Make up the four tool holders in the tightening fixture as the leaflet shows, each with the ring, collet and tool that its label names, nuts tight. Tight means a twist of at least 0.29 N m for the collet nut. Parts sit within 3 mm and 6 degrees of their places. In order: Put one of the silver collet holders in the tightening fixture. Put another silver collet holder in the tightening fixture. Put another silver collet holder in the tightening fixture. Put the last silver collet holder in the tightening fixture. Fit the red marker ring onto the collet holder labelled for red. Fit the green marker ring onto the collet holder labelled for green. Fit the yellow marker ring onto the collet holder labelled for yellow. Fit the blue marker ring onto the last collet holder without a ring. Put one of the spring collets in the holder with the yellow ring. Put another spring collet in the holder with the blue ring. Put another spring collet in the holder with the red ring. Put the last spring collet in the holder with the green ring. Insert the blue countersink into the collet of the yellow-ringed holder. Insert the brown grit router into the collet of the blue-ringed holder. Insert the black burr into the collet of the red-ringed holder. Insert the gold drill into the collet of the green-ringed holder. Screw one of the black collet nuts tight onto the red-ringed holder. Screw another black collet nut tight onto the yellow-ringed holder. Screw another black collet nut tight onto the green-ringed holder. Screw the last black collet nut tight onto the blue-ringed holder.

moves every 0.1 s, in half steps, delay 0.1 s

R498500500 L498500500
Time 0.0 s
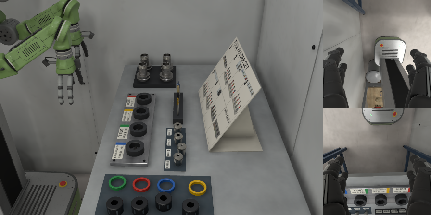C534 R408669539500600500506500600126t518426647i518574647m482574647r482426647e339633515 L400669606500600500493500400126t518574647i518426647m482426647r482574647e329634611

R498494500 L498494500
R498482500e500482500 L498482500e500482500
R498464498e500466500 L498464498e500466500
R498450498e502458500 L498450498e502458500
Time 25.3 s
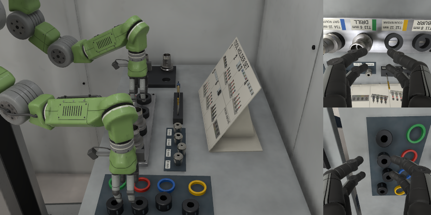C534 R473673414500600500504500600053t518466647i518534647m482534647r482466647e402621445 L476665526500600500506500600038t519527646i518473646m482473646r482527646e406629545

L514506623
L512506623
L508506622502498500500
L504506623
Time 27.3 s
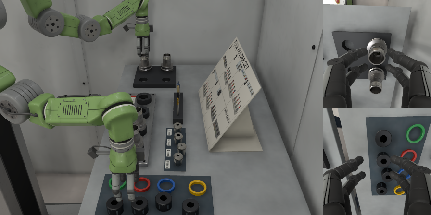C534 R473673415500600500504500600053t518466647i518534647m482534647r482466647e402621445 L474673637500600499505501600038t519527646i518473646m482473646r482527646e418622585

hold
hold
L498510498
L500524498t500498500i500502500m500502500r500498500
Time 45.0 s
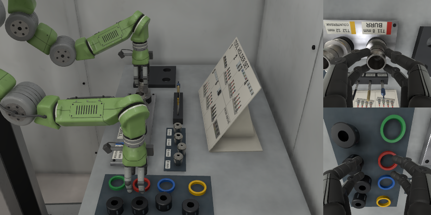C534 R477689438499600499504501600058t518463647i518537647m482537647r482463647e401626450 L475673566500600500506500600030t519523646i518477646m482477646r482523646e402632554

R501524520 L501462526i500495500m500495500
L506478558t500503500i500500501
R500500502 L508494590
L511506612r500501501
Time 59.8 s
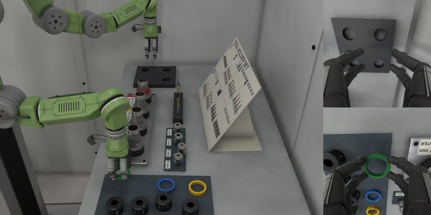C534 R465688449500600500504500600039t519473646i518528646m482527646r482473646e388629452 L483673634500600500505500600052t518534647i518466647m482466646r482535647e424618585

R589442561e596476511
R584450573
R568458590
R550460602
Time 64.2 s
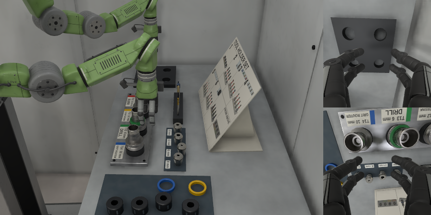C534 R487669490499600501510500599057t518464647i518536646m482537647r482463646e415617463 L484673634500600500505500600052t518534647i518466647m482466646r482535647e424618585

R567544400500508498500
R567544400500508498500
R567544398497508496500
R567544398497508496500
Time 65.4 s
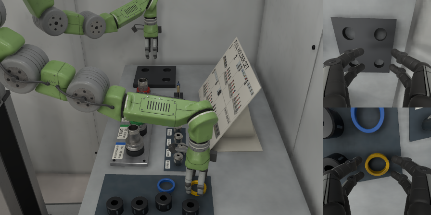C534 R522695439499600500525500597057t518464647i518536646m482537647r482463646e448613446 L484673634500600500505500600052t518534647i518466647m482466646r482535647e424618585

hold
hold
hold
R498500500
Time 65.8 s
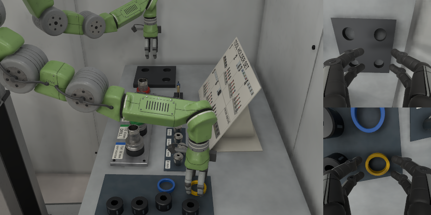C534 R522695439500600500525500597057t518464647i518536646m482537647r482463646e447613446 L483673634500600500505500600052t518534647i518466647m482466646r482535647e424618585

R498500500
hold
R498498500
hold
hold
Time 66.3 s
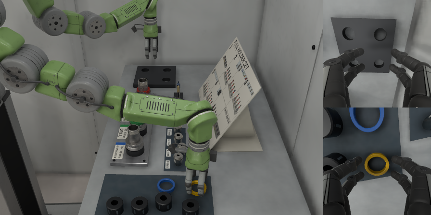C534 R523695440500600500525500597057t518464647i518536646m482537647r482463646e448613446 L484673634500600500505500600052t518534647i518466647m482466646r482535647e424618585

R498510498500496500500t500505500i500495501m500495500r500505501
R499520496500490500500
R499518496t500505500i500495500m500495500r500505500
Rt500505500i500495500m500494500r500505500
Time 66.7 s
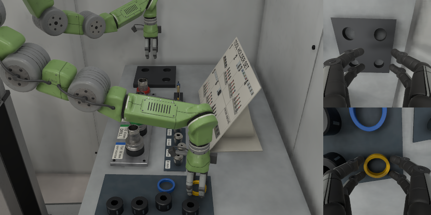C534 R523698439500600500521500598049t518468647i518533647m482534647r482467647e449613446 L484673634500600500505500600052t518534647i518466647m482466646r482535647e424618585

Rt500505500i500495500m500495500r500506500
Rt500505500i500495500m500495500
R496502499t500505500i500499500m500494500r500505500
Rt500503499i500496499m500496499r500504499
Rt500507498i500487497m500488497r500512497
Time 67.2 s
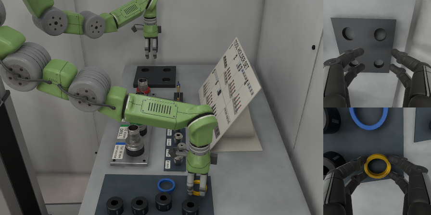C534 R523698439500600500520500598041t518473647i518530647m482529647r482472647e449613446 L483673634500600500505500600052t518534647i518466647m482466646r482535647e424618585

Rt500512496i500479494m500480494r500519494
Rt500514495i500478493m500479493r500521493
Rm500480494
R496498501t500513496i500480494
R495484505
R494466515
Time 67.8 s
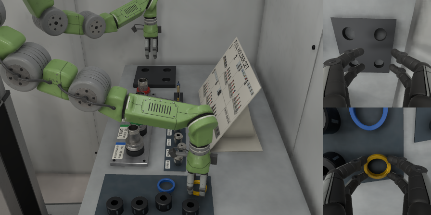C534 R523698439500600500520500598037t519474646i518527646m482527646r482473646e449613446 L484673634500600500505500600052t518534647i518466647m482466646r482535647e424618585

R489450540
R480444565
R473448588e471508540
R470454605e474508544
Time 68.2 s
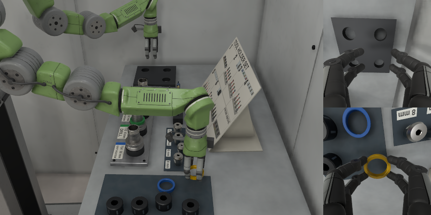C534 R521688449501600500521500598037t519474646i518527646m482527646r482473646e444614450 L484673634500600500505500600052t518534647i518466647m482466646r482535647e424618585

R464462612
R460468610
R456472611
R454470611
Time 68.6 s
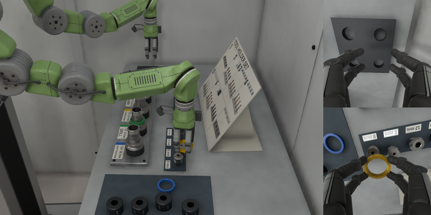C534 R513681473501600499521501598037t519474646i518527646m482527646r482473646e437616459 L484673634500600500505500600052t518534647i518466647m482466646r482535647e424618585

R450472608
R448472606
R444472606
R441470605502500502500
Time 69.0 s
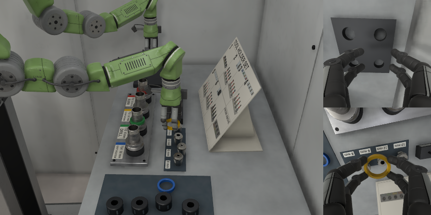C534 R503675496501600499521501598037t519474646i518527646m482527646r482473646e431615468 L484673634500600500505500600052t518534647i518466647m482466646r482535647e424618585

R437472601
R435472600
R430472598
R428474594
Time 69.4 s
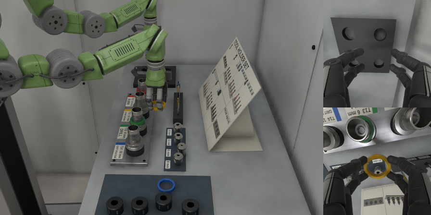C534 R490669517501600500521500598037t519474646i518527646m482527646r482473646e425612476 L484673634500600500505500600052t518534647i518466647m482466646r482535647e424618585

R431482586
R435490575
R453502553
R470514532
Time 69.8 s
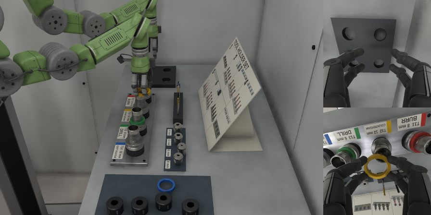C534 R476666535501600500520500598037t519474646i518527646m482527646r482473646e419610483 L483673634500600500505500600052t518534647i518466647m482466646r482535647e424618585

R486512514
hold
hold
hold
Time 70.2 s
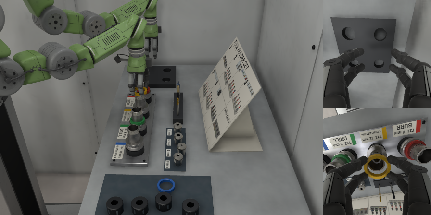C534 R474668538500600500521500598037t519474646i518527646m482527646r482473646e418610484 L484673634500600500505500600052t518534647i518466647m482466646r482535647e424618585

hold
hold
R496498497
hold
hold
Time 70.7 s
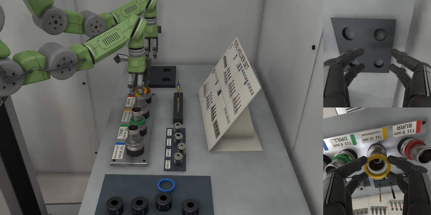C534 R474668538500600500520500598037t519474646i518527646m482527646r482473646e418610484 L484673634500600500505500600052t518534647i518466647m482466646r482535647e424618585

hold
R500514498
R500532498
R497546496e502526502 Le502496502
R497550496
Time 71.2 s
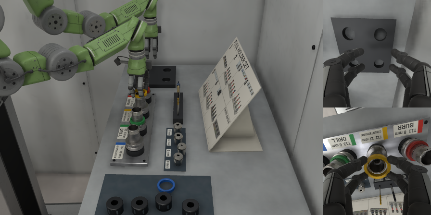C534 R474671538500600500520500598037t519474646i518527646m482527646r482473646e418611484 L484673634500600500505500600052t518534647i518466647m482466646r482535647e424618585

R497548496
R498540498t500510497i501485496m501485496r501515496
R498526498t500503499i500495499m500495499r500505499
Rt500499500i500501500m500501500r500499500
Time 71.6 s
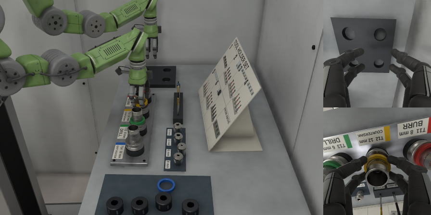C534 R474682538500600500520500598037t519474646i518527646m482527646r482473646e418616484 L484673634500600500505500600052t518534647i518466647m482466646r482535647e424617585

Rt500499500i500501500m500501500r500499500
Rt500498500i500501500m500501500r500498500
Rt500498500i500502500m500502500r500498500
Rt500494500i500505500m500505500r500494500
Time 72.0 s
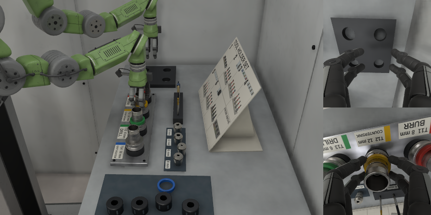C534 R474683538500600500520500598042t519472646i518530646m482530646r482471646e418617484 L484673634500600500505500600052t518534647i518466647m482466646r482535647e424617585

Rt500493500i500507500m500507500r500492500
Ri500505500m500505500r500494500
R498496498i500502500m500502500r500497500
R498478498t500498500i500502500m500502500r500498500
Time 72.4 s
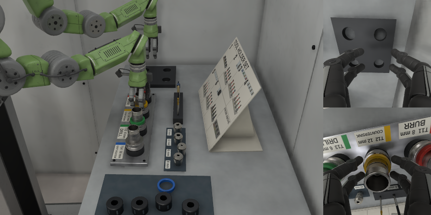C534 R474683538500600500520500598055t519465646i518536646m482535646r482465646e418617484 L484673634500600500505500600052t518534647i518466647m482466646r482535647e424617585

R498456498
R500432498
R497418496
R499422494
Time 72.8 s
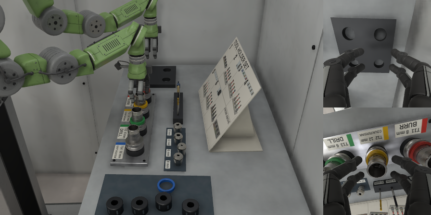C534 R474673538500600501520499598057t519463646i518537646m482537646r482463646e418614484 L484673634500600500505500600052t518534647i518466647m482466646r482535647e424617585

R503440490500502500500
R516468468498510502500
R529490442498516502500
R541510414500524500500
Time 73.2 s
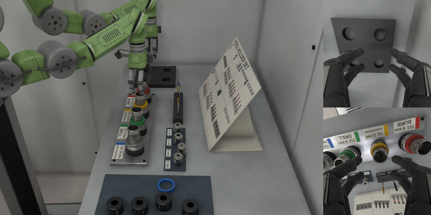C534 R477662533500600500525500597058t519463646i518537646m482537646r482463646e418608483 L483673634500600500505500600052t518534647i518466647m482466646r482535647e424617585

R549522397500528500500
R549530386500530500500 L497496496
R545532381500532500500e508526455 Le502496502
R538532380500532498500
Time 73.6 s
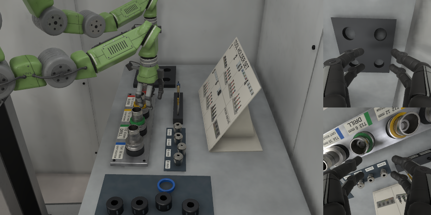C534 R487667512500600501544500590058t519463646i518537646m482537646r482463646e420611474 L484673634500600500505500600052t518534647i518466647m482466646r482535647e424617585

R534532380498532498500
R530532379498532500500
R526532377500532500500
R522532374498532498500
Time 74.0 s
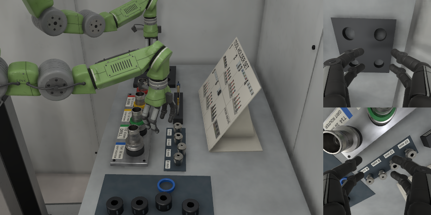C534 R494674487499600501564500577058t519463646i518537646m482537646r482463646e421615464 L484673634500600500505500600052t518534647i518466647m482466646r482535647e424617585

R516532375498532498500
R510536376500532498500
R506540378500530498500
R501548387498526500500
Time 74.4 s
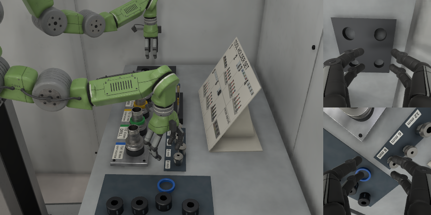C534 R498682460500600501580500560058t519463646i518537646m482537646r482463646e421618456 L484673634500600500505500600052t518534647i518466647m482466646r482535647e424617585

R499552403498524500500
R497550436498516498500
R497542464498508498500
R498524486
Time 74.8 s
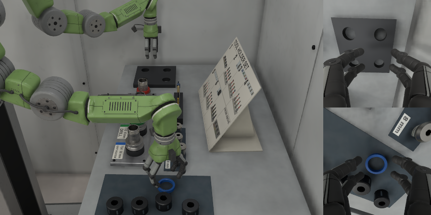C534 R498693443499600501588500547058t519463646i518537646m482537646r482463646e422622449 L484673634500600500505500600052t518534647i518466647m482466646r482535647e424617585

R497508496
R498500500500500498500
hold
Rt500502500i500497500m500497500r500502500
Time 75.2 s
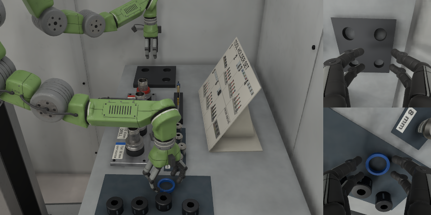C534 R498695442500600500588500547058t519463646i518537646m482537646r482463646e422623449 L484673634500600500505500600052t518534647i518466647m482466646r482535647e424617585

R500512498t500505500i500495500m500495500r500505500
R502522498
R502518498t500504500i500495500m500495500r500505500
R500508498t500504500i500495500m500495500r500504500
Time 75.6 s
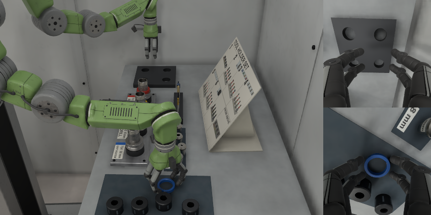C534 R499698442500600500588500547049t519468646i518533646m482533646r482467646e422623449 L484673634500600500505500600052t518534647i518466647m482466646r482535647e424617585

Rt500504500i500495500m500495500r500504500
Rt500504500i500495500m500495500r500504500
Rt500499500i500501500m500499500r500499500
Rt500504499i500493498m500493498r500507498
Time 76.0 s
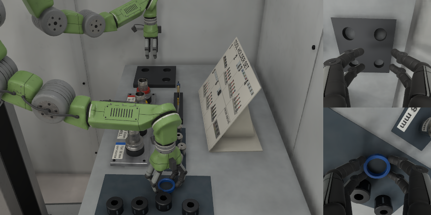C534 R499699442500600500588500547043t519471646i518529647m482529647r482470646e422624449 L484673634500600500505500600052t518534647i518466647m482466646r482535647e424617585

Rt500510497i500485496m500485496r500515496
Rt500515496i500479494m500480494r500521494
hold
hold
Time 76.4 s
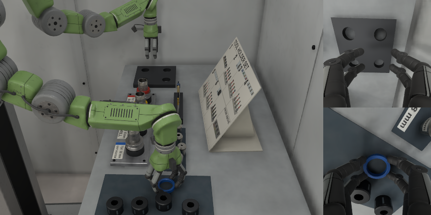C534 R499699442500600500588500547039t519473646i518527646m482526646r482472646e422624449 L484673634500600500505500600052t518534647i518466647m482466646r482535647e424617585

R496480501t499512497
R496460503
R493434507
R486414516
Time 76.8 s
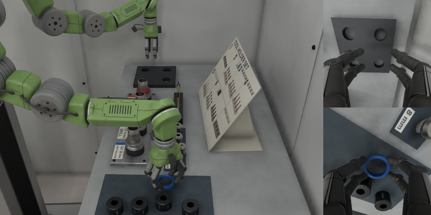C534 R498693443500600500588500547039t519473646i518527646m482526646r482472646e422623449 L484673634500600500505500600052t518534647i518466647m482466646r482535647e424617585

R474404534e478478513
R461406554 Le502506502
R449422571
R441442587
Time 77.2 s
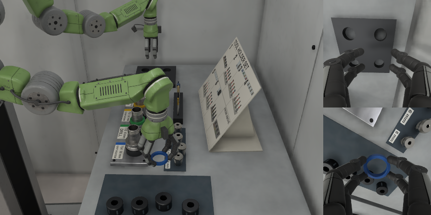C534 R493674451501600500588499547038t519473646i518527646m482526646r482472646e416618451 L484673634500600500505500600052t518534647i518466647m482466646r482535647e424617585

R436460595
R432472598e456492520
R436484593e462502515
R442496582e471510512
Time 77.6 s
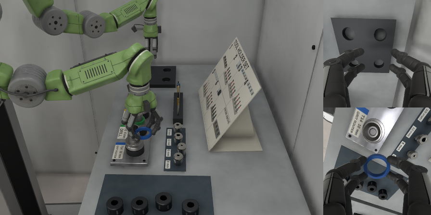C534 R478666474501600500588499547038t519473646i518527646m482526646r482472646e403615456 L483673634500600500505500600052t518534647i518466647m482466646r482535647e424618585

R458508560
R473518536
R486514516
R493506505
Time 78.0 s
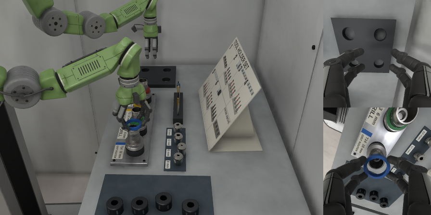C534 R472668483500600500588500547038t519473646i518527646m482526646r482472646e400617457 L484673634500600500505500600052t518534647i518466647m482466646r482535647e424618585

hold
hold
R497516496
R497534496
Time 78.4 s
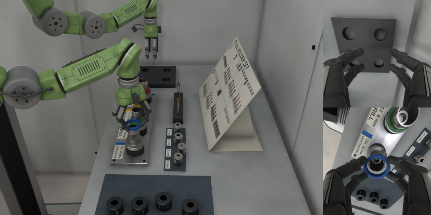C534 R472668483500600500588500547038t519473646i518527646m482526646r482472646e399617457 L484673634500600500505500600052t518534647i518466647m482466646r482535647e424618585

R497546496
R500550498
R498550498
R497542496t500509498i500486497m500487497r500514497
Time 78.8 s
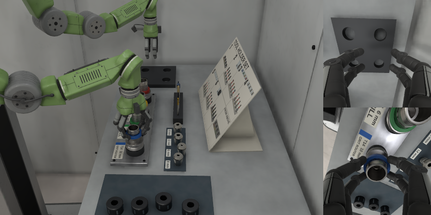C534 R472679483500600500588500547038t519473646i518527646m482526646r482472646e399621457 L484673634500600500505500600052t518534647i518466647m482466646r482535647e424618585

R498524498t500503499i500495499m500495499r500505499
R498510498t500499500i500501500m500501500r500499500
Rt500499500i500501500m500501500r500499500
Rt500498500i500501500m500502500r500498500
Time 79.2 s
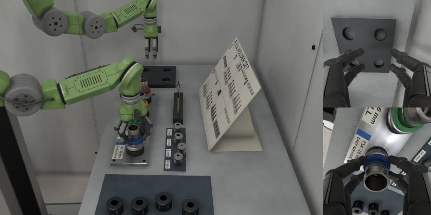C534 R472683483500600500588500547042t519471646i518529646m482528646r482471646e399623457 L483673634500600500505500600052t518534647i518466647m482466646r482535647e424618585

Rt500498500i500502500m500502500r500498500
Rt500494500i500505500m500506500r500495500
Rt499495500i500506500m500506500r500494500
Rr500496500
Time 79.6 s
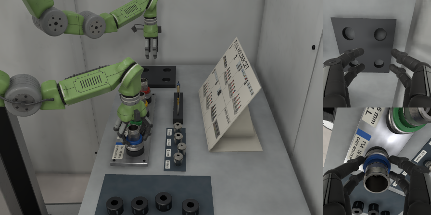C534 R472684483500600500588500547051t519466646i518533646m482533646r482466646e399623457 L484673634500600500505500600052t518534647i518466647m482466646r482535647e424618585

Ri500502500
R498486498r500500501
R498468498
R498448498
